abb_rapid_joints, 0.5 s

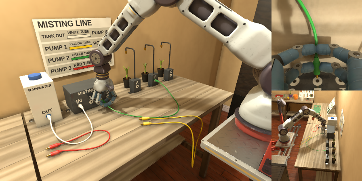R joints -28 50 85 -2 43 -61, 869 307 33, 4 0 -100, 0 100 0, 0, tips 19 -8 132, 18 6 131, -18 11 130, -18 -12 130. Torso joints 380. Base. Camera 205 622 443, 72 -56 -42, -62 -78 -2
MoveAbsJ [-28.5,50.0,85.0,-1.5,43.1,-60.5], vmax, fine, tool0;
g_MoveTo 0.0;
Set_thumb [18.6,-7.5,131.5];
Set_index [18.4,5.9,131.0];
Set_middle [-18.4,11.4,129.7];
Set_ring [-18.4,-12.3,130.0];
Set_torso [380.0];
Set_base [0.0,0.0,0.0];

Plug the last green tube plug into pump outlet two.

MoveAbsJ [-27.8,51.6,81.1,-1.4,45.4,-61.4], vmax, fine, tool0;
Set_thumb [18.5,13.9,112.8];
Set_index [18.4,-24.5,102.7];
Set_middle [-18.4,-16.8,106.7];
Set_ring [-18.4,16.6,106.7];
Set_base [0.0,0.1,0.0];
